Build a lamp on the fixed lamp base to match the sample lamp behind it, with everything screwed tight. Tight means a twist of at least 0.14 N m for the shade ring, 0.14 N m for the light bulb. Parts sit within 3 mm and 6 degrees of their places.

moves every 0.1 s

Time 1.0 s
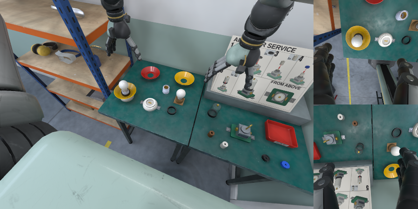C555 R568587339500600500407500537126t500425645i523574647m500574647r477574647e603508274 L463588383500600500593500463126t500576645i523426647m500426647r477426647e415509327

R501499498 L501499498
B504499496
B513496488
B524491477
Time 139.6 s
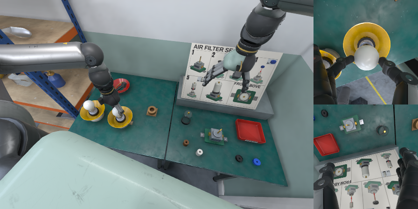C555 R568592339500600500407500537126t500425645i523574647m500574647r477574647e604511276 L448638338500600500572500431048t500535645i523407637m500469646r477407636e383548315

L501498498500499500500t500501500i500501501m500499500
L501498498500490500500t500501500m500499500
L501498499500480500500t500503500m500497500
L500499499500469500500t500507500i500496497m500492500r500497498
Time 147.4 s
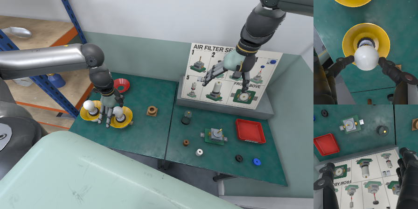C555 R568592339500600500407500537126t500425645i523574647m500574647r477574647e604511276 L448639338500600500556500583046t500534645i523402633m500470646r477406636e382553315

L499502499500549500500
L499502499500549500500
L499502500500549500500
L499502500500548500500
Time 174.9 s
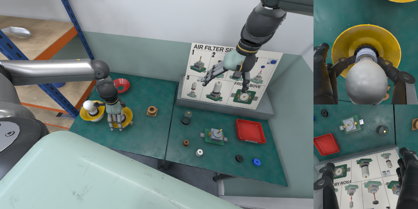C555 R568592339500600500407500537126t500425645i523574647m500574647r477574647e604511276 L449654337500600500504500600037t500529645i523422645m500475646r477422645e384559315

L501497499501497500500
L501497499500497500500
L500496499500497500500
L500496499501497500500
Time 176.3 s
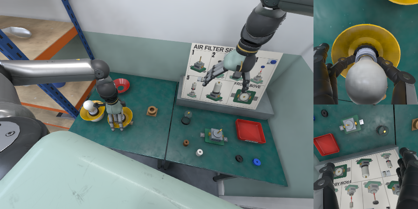C555 R568592339500600500407500537126t500425645i523574647m500574647r477574647e604511276 L449654338500600500499500600041t500531645i523422645m500472647r477422645e384559316

Lt500501500m500500499
Lt500503500m500498500
Lt500507500i500492496m500493500r500492496
Lt500509500i500486492m500489500r500484491
Li500486492r500483490
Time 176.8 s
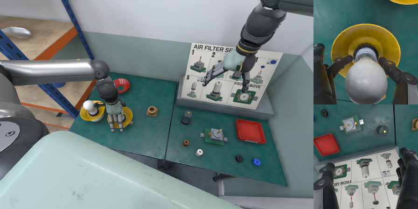C555 R568592339500600500407500537126t500425645i523574647m500574647r477574647e604511276 L449654338500600500499500600055t500537645i523412640m500464647r477411639e384559315

Li500487491r500485490
Li500490492m500498500r500490492
L500500499i500491493r500494495
L500501499
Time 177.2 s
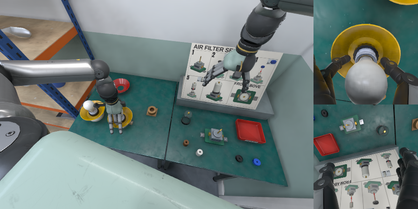C555 R568592339500600500407500537126t500425645i523574647m500574647r477574647e604511276 L449654338500600500499500600061t500540645i523399631m500461646r477399631e384559315

L500503498r500498498
L500504498i500499499
L500504499r500499499
L501502499
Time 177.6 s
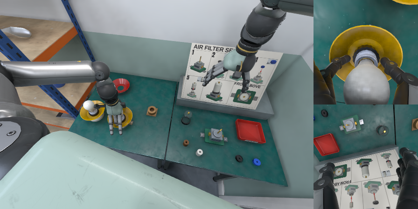C555 R568592339500600500407500537126t500425645i523574647m500574647r477574647e604511276 L448656338500600500499500600061t500540645i523398630m500461646r477398629e384559315

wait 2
Lt500498500m500502500
Lt500495500m500505500
hold
Lt500500499m500505500
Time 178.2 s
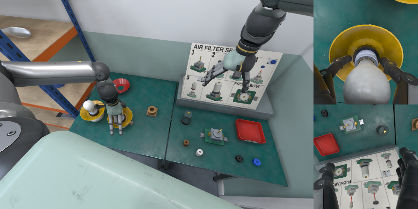C555 R568592339500600500407500537126t500425645i523574647m500574647r477574647e604511276 L449656338500600500499500600056t500538645i523398629m500464646r477397629e384559316

Lm500505500
Lt500492498i500502502m500511498r500502502
Lt500482497i500506505m500523495r500505504
Lt500475494m500532489r500506505
Lt500477495i500506505r500506505
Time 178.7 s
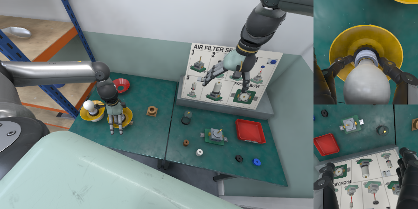C555 R568592339500600500407500537126t500425645i523574647m500574647r477574647e604511276 L448656338500600500499500600050t500535644i523403634m500468646r477402633e384559316

L500500499t500476494i500506505m500533489r500506505
Lt500481496i500507505m500527492r500507505
Lt500485497i500505503m500521495r500507505
Lt500490498i500501501m500514497r500506504
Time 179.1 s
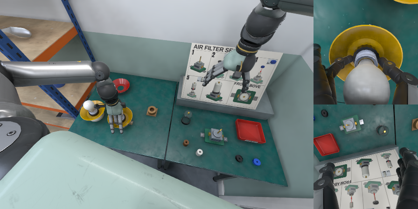C555 R568592339500600500407500537126t500425645i523574647m500574647r477574647e604511276 L448656338500600500499500600051t500535645i523410639m500467646r477410639e384559316

Lt500494500i500501500m500508499r500503502
Li500499499m500509499r500499499
L500500498500501500500i500495496r500496497
L500500498500504500500t500493499m500510498r500495497
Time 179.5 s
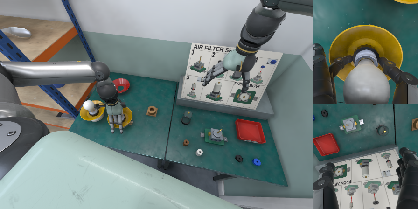C555 R568592339500600500407500537126t500425645i523574647m500574647r477574647e604511276 L448656338500600500501500600052t500536645i523409639m500466647r477409638e384559315

L500501498500508500500r500496497
L500501498500510500500
L500500498500511500500i500496497
L500500498499511500500t500492499m500511498
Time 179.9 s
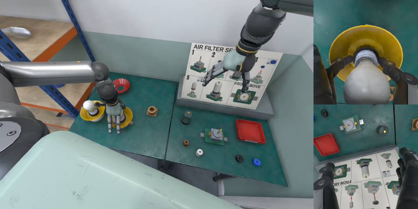C555 R568592339500600500407500537126t500425645i523574647m500574647r477574647e604511276 L448656338500600501515499599051t500536645i523404635m500467646r477407636e384559315

L500500498499510500500t500491499i500498498m500512498r500501501
L501500498500506500500
hold
Lt500494499i500503502m500508499
L500500498
Lt500495499i500502501m500506499r500499499
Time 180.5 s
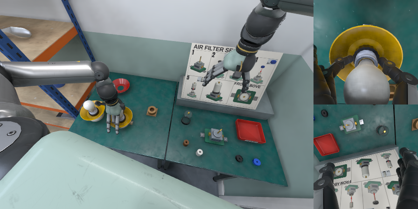C555 R568592339500600500407500537126t500425645i523574647m500574647r477574647e604511276 L448656338500600500521500598050t500535645i523406636m500468646r477408637e384559315

L501500498500500501500t500498500i500499499m500502500r500499500
L501499498500499501500t500501500i500497498m500499500r500499500
Lr500501501
Lt500501500m500499500r500501500
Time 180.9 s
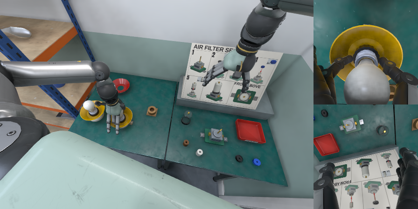C555 R568592339500600500407500537126t500425645i523574647m500574647r477574647e604511276 L448656337500600500520500598053t500537645i523403634m500466646r477406637e384559315

Lt500501500m500499500r500501500
Lt500503500m500497500
Lt500505500m500496500
Lt500505500
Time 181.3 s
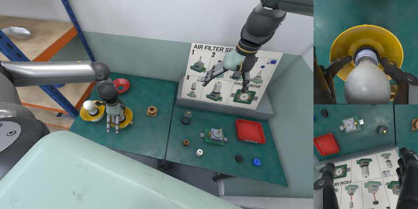C555 R568592339500600500407500537126t500425645i523574647m500574647r477574647e604511276 L448656337500600500521500598057t500539645i523403634m500464646r477408637e384559315

L500499499t500502500i500499499r500497498
Li500497497m500498500r500494496
L500497499t500501500i500496496m500497500r500493494
L501495499i500496496r500494495
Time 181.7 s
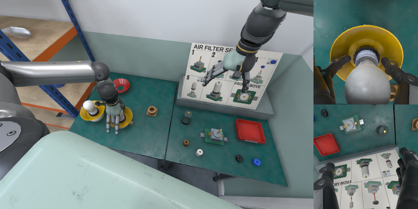C555 R568592339500600500407500537126t500425645i523574647m500574647r477574647e604511276 L448656337500600500521500598062t500541645i523401632m500461646r477402633e384559315

L501493499t500504500i500497497m500495500
L501492499t500501500i500498499m500498500r500497497
L501490499t500504500m500496500
L501487498t500502500i500499500m500498500
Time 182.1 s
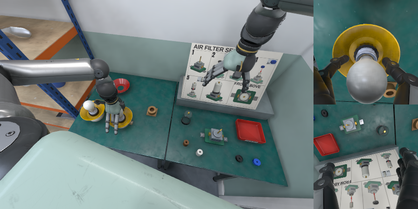C555 R568592339500600500407500537126t500425645i523574647m500574647r477574647e604511276 L449653337500600500521500598068t500544645i523397629m500458646r477399630e384558315

L500484498t500505500m500495500
L500481498t500502500m500499500
L501479499t500504500m500496500
L501477499t500502500m500499500
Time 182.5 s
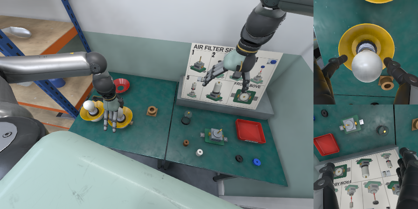C555 R568592339500600500407500537126t500425645i523574647m500574647r477574647e604511276 L449645337500600500520500598074t500547645i523398629m500455646r477398629e383556315

L501474500t500505500m500495500
L501472500t500502500m500499500
L501471500t500504500m500496500
L499471499t500501500m500499500
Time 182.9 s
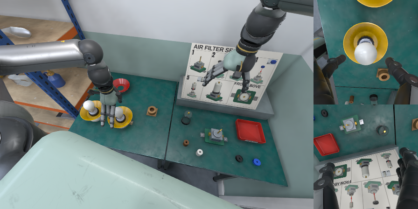C555 R568592339500600500407500537126t500425645i523574647m500574647r477574647e604511276 L449633338500600501521500598081t500550645i523398630m500452646r477398629e382548315

L497472498t500504500m500496500
L496473497t500501500m500499500e498471494
Re499501502 L494474496t500504500m500496500e496473492
L491471496t500501500m500499500e494474489
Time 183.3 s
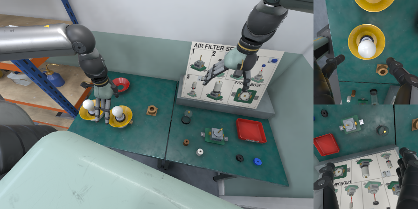C555 R568591339500600500407500537126t500425645i523574647m500574647r477574647e604511276 L447621337500600500521500598086t500552645i523398630m500449646r477398629e381537312

L492476496t500504500m500496500e495478489
L492483496t500507500m500494500e496485490
L493485498t500510500m500491500e497486493
L495489497t500511500m500489500e498489495
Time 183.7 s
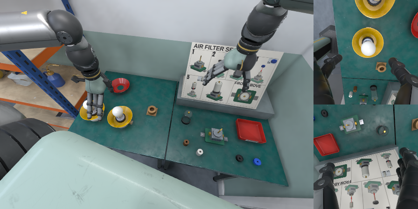C555 R568591339500600500407500537126t500425645i523574647m500574647r477574647e604511276 L443614336500600500520500598098t500559645i523398630m500442647r477398629e378530307

L497493497500500500500t500511500m500489500e499492496
L498495497t500510500m500489500
L499496498t500508500m500491500
Lt500507500
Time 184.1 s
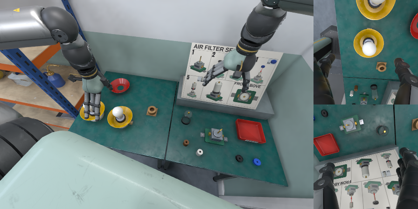C555 R568592339500600500407500537126t500425645i523574647m500574647r477574647e604511276 L442612335500600500521500598125t500571645i523398630m500428647r477398629e377529305

hold
hold
hold
hold
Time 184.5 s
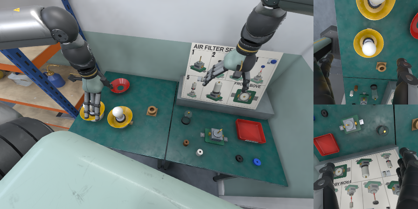C555 R568592339500600500407500537126t500425645i523574647m500574647r477574647e604511276 L442612335500600500520500598126t500575645i523398630m500426647r477398629e377529305

hold
hold
hold
hold
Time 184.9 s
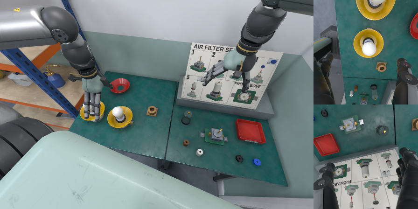C555 R568592339500600500407500537126t500425645i523574647m500574647r477574647e604511276 L442612335500600500520500598126t500575645i523398630m500426647r477398629e377529305

hold
hold
hold
hold
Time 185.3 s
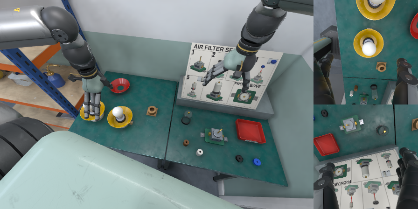C555 R568592339500600500407500537126t500425645i523574647m500574647r477574647e604511276 L442612335500600500520500598126t500575645i523398630m500426647r477398629e377529305

done
